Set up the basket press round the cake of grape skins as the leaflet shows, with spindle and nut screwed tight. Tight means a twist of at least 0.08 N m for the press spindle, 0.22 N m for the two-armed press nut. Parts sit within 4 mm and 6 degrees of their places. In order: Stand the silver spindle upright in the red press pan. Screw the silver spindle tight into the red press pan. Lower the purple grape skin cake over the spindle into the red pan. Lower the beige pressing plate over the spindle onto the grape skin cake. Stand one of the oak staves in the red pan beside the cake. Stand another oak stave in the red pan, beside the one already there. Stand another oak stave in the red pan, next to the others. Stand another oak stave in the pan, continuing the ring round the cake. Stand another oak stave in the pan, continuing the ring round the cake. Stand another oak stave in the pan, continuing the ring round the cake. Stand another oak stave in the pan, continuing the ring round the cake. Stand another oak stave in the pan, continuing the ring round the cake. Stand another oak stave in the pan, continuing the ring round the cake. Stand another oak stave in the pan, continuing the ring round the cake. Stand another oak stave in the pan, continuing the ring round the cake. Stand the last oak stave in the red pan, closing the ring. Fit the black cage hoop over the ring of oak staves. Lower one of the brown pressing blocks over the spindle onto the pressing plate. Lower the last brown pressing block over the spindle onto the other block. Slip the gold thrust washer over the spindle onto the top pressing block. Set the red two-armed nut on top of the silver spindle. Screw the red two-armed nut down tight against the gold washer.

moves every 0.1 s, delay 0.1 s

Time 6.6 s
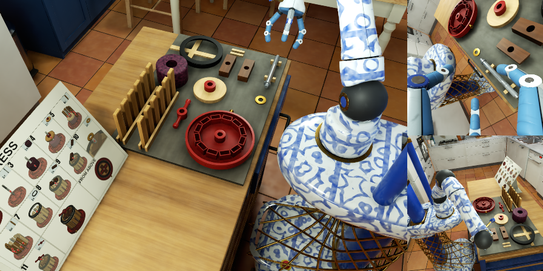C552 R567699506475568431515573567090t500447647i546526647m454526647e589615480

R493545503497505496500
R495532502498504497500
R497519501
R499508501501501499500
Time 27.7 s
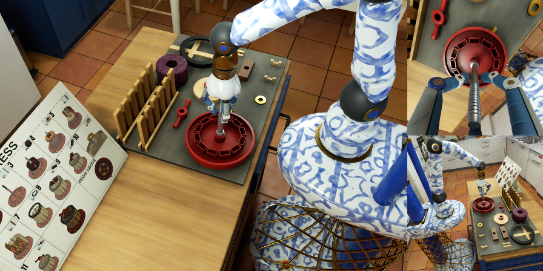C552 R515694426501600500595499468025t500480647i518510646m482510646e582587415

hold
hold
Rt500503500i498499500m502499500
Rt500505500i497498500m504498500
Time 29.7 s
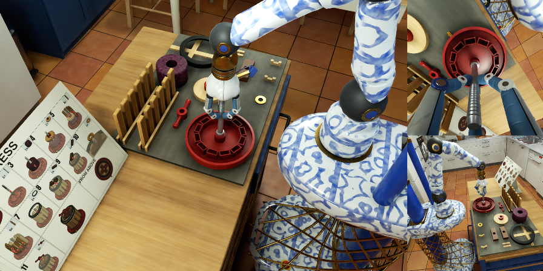C552 R514694426500600500478500403010t500485645i511506645m490507646e582587415

R501499501500556499500
R502499501500556500500
R502499500500556500500
R502499500500557500500t500512494m517486488
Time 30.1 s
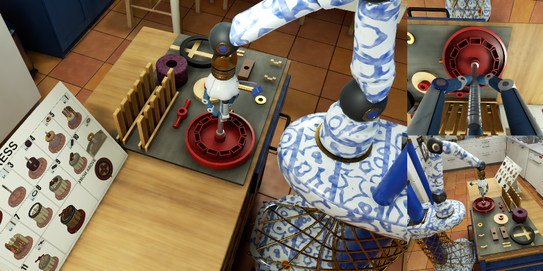C552 R514694426500600500412500452010t500486645i511506645m490507646e581587414

R502499500500557499500
R502499500500557499500m518485487
R502499500500556500500
R502499499500556500500
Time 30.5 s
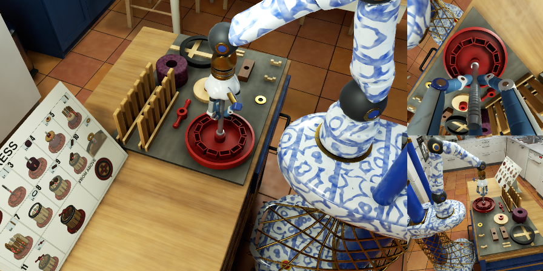C552 R514694427501600500406500535010t500486645i511506645m490507646e581587414

R502499499500556500500
R502499499500556500500
R502499499500556500500
R502499499500557500500
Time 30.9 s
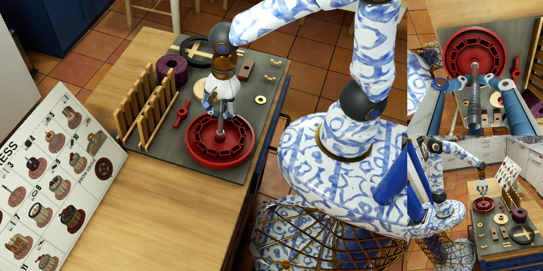C552 R514694427501600500465500594010t500486645i511506645m490507646e581587413

R501499498500556500500
R501499498500556500500i481492489
R501499498500556500500
R501499498500556500500
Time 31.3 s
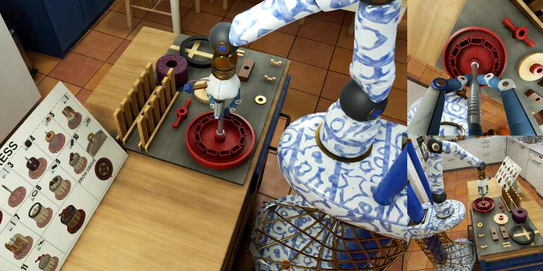C552 R515694427501600500548499588010t500486645i511506646m490507646e581587412

R500499499500556500500
R500499499500556500500
R500499499500553500500
R500499499500538500500
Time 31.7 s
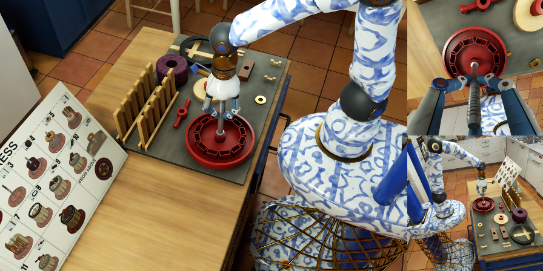C552 R515694427501600500597499524010t500485645i510506646m490507646e581587411

R500499499500525500500i481493489m517485487
R500499499500519500500
R500499500500518500500e500501494
R500500500500518500500e496502482
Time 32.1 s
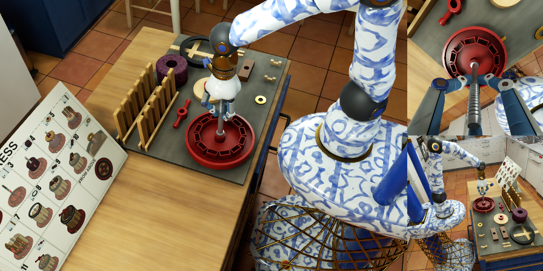C552 R515694427501600500600499490010t500485645i510506646m490506646e581587410

R500501499501518499500t500510495i486496492m514487489e492505469
R501501500501525499500t500508496i488497493m512488491
R501501500500532499500t500511495i485495492m515487489e481525432
R500500500501523500500t500513494i484494491m518486487e483524446
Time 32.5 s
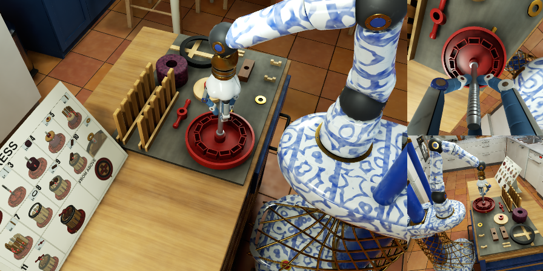C552 R515694426501600499588499453010t500484645i509506645m489505646e575593389

R499500500501509501500t500514493i484494490m519487486
Ri483493489
hold
Rt500511494i486494491m516488489
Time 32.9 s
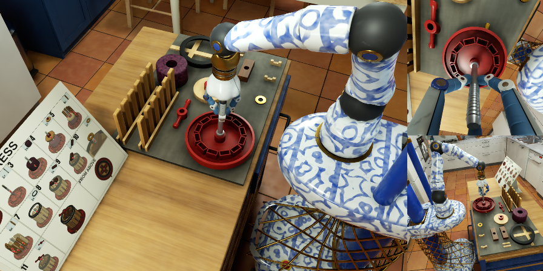C552 R515694426500600500584500446010t500485645i509507645m489506646e574595384

R500500501500499499500t500505498i494497497m507495496e497503496
R500500501500497499500t500499500i501500500m499500500e496504494
R500500500500492500500t500499500i501501500m499500500e497503494
R500501500500485500500t500498500i501501500m499501500e498503495
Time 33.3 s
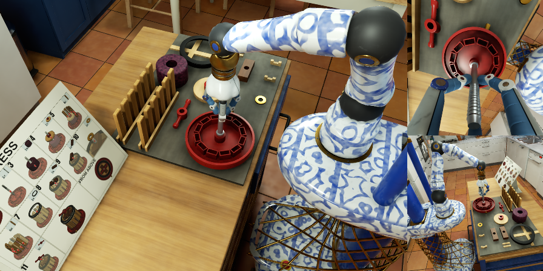C552 R515694426501600500588499452013t500483646i511508646m488507647e573596382

R500501500500477500500t500498500i502501500m499501500e499502498
R500500500500468500500t500497500i503501500m498501500
R500499500499460500500t500498500
R500499501499453500500t500501500
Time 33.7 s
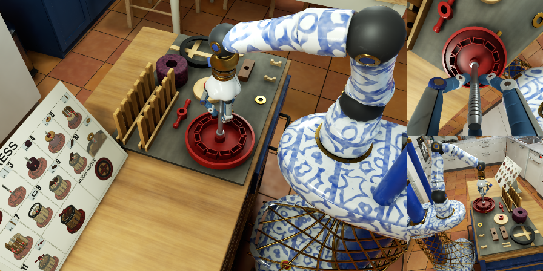C552 R515694426501600500600499496018t500481646i513509646m486508646e574595386

R500499501500450500500t500501500i503501500m497502500e510486530
R500499500500449500500t500500501i503501501
R500499500499448501500t500498501i503501501m497502500
R500500500499449501500
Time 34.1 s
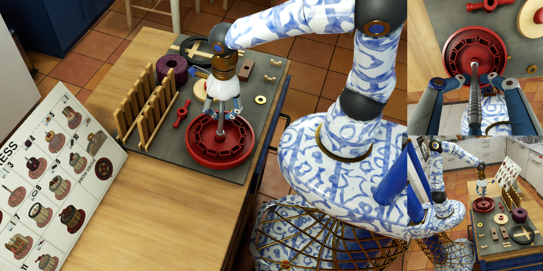C552 R515694427501600500574499568022t500481646i516510646m483509646e578590398

R500500500500450500500i502500500
R500499500500449500500
R500499500500449500500i501500500
R500500500500449500500
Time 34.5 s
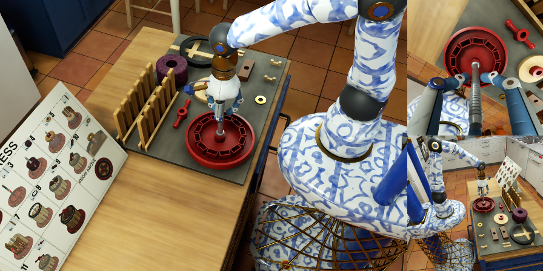C552 R515694427501600500505500600025t500480647i518510646m482510647e579588404

R500500500499449500500
R500499500499449500500
R500499500500450500500
R500500500500449500500
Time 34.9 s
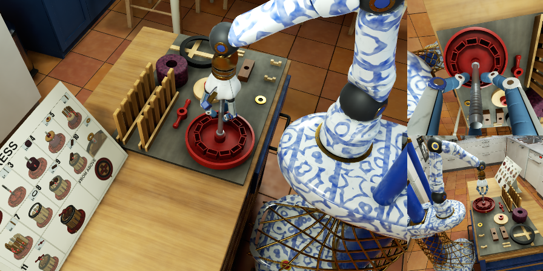C552 R515694426501600500434500575025t500480647i518510646m482510647e580587408

R500500500500449500500
R500500500500449500500
R500500500500449500500e500500501
R500500500500449500500
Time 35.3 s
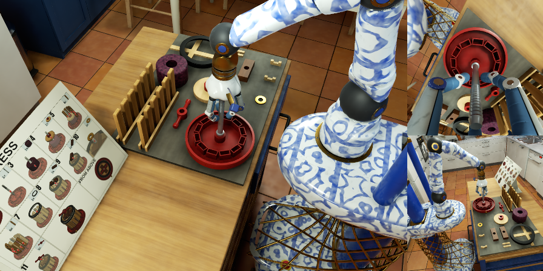C552 R515694427500600500400500506025t500480647i518510646m482510647e581587410

R500500500500449500500
R500500500500449500500
R500499500500449499500
R500499500500448499500
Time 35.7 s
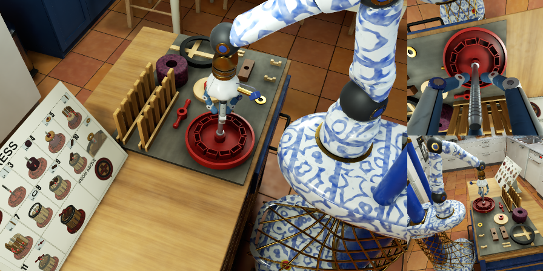C552 R515694426501600500425501434025t500480647i518510646m482510647e581587411

R500500500499449500500
R500500500499449500500
R500500500500449500500
R500500500500449501500
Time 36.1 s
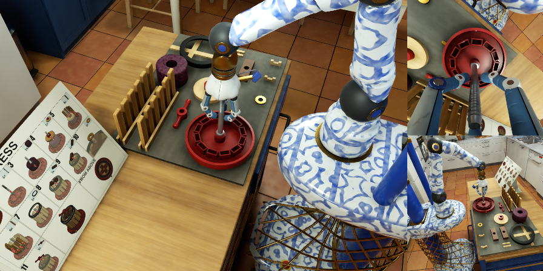C552 R515694426501600500493500400025t500480647i518510646m482510647e581587413

R500499500500450501500
R500499500500449500500
R500500500500449500500
R500500500500450500500
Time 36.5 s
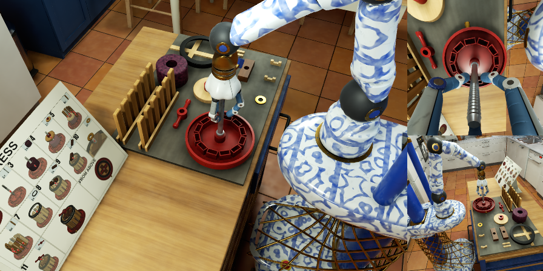C552 R515694426501600500564499424025t500480647i518510646m482510647e581587414

R501500500500460500500
R500500500500473500500
R500500501500481500500
R500500500500483500500
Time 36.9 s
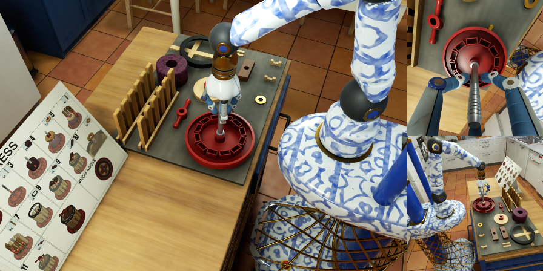C552 R515694426501600500592499461025t500480647i518510646m482510647e581587414

R500500500500488500500e502500505
hold
R500499501
hold
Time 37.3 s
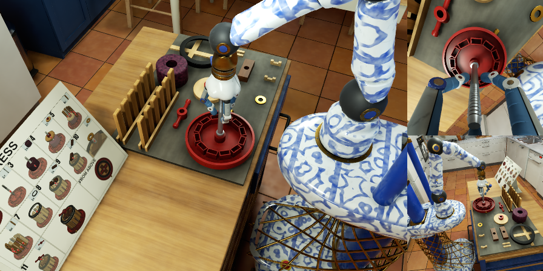C552 R515694427501600500596499471025t500480647i518510646m482510647e581587416

Rt500501500m501500500
Rt500505500i496498500m504498500
hold
Rt500505500i496498500m504498500
Rt500505500i496498500m505498500
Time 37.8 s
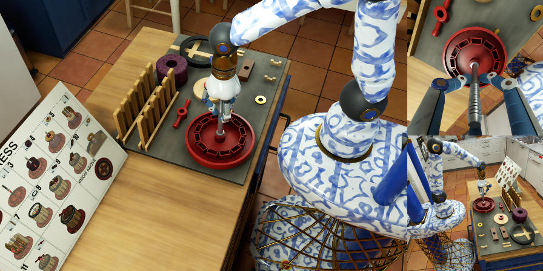C552 R515694426501600500596499471017t500484647i514508646m486508647e581587416

Rt500500499i496498500m504498500
Rt500499499i496498500m504497500
Rt500503499i498499499m502498499
Rt500511496i491495495m509495494
Rt500517493i484491490m517491489
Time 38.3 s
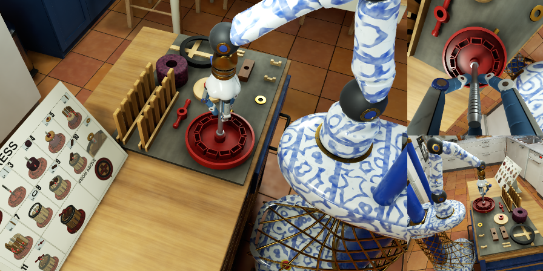C552 R515694426501600500596499471012t500485647i512507647m488506647e581587416

Rt500518491i481489487m520489486
R501500500500512500500
R501500500500528500500m519488487
R501499500500542500500
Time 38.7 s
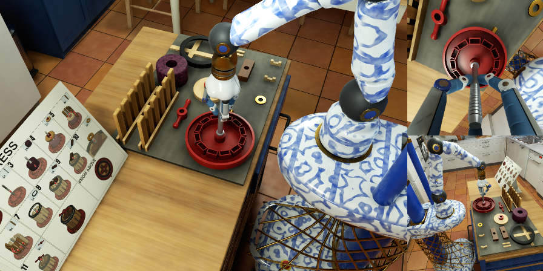C552 R515694427501600500588499453010t500487646i511507646m489507646e581587416

R501499500500551500500
R501500500500554500500
R501500500500556500500
R501499500500556500500
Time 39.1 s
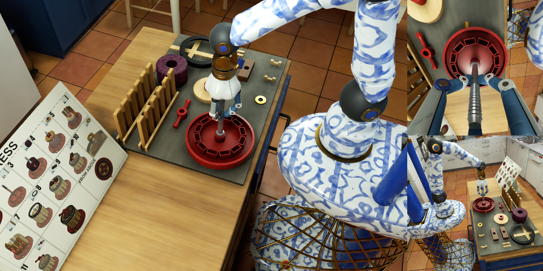C552 R515694427500600500527500404010t500487646i511507646m489507646e582587415

R501499500500555499500
R501500500500556499500
R501500500500555500500
R501499500500555500500
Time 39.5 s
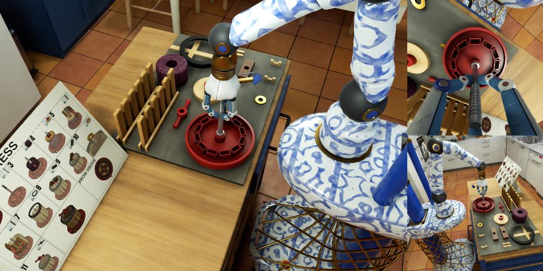C552 R514694427501600500446500416010t500487646i511507646m489507646e581587415

R501499500500556500500
R501500499500556500500
R501500499500556500500
R501499500500556500500
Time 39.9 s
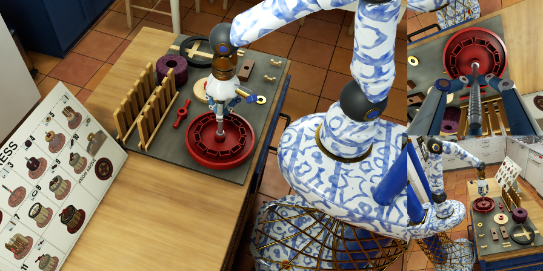C552 R515694427501600500401501484010t500487646i511507646m489507646e581587414

R501499500500556500500e499500495
R501500499500556500500
R501500499500556500500
R501499500500556500500
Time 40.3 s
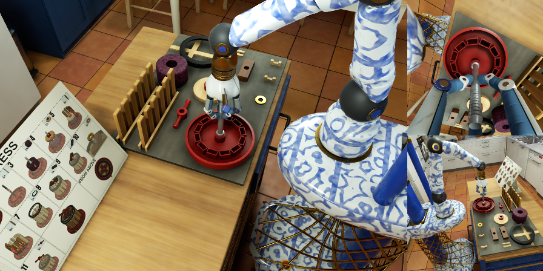C552 R515694427501600500423500564010t500488646i511507646m490507646e581587412

R501499500500555500500t500515492i482487487m518487487
R501500500500556500500
R501500500500556500500
R501499499500556500500
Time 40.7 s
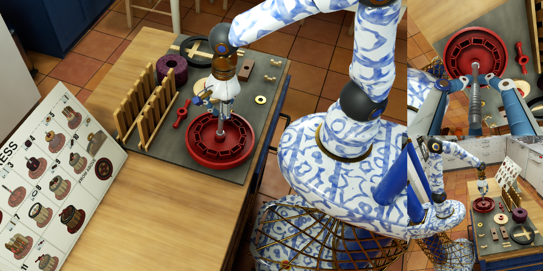C552 R515694427501600500497500600010t500487646i512507646m490507646e580587411

R501499500500556500500
R501500500501555500500
R501500500501555500500e499501493
R501499500500555500500
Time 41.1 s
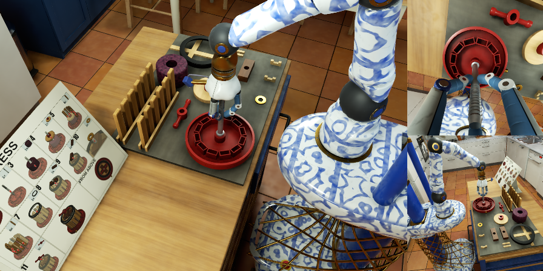C552 R515694427501600500572499569010t500487646i512506646m490507646e580587409

R501499500500556500500
R501500500500551500500
R501500500500543500500
R501500500500538499500e497502489
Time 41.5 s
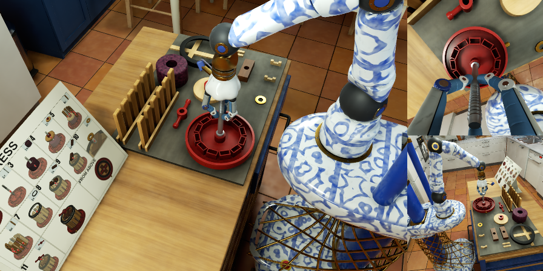C552 R515695427500600500600500500010t500487647i511506646m490506646e580588408

R501501500500534499500i481489488e491507468
R501501500501531499500e486514449
R501501500501527499500e484520444
R501500500500516500500e489516462
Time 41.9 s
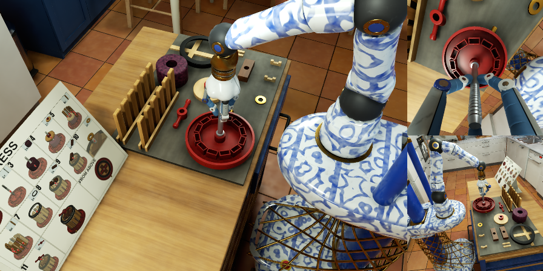C552 R515694426501600500589499454010t500487647i511506646m489506646e575593390

R501500500500505500500
hold
hold
R501500500500498500500t500508496i490494495m509494495
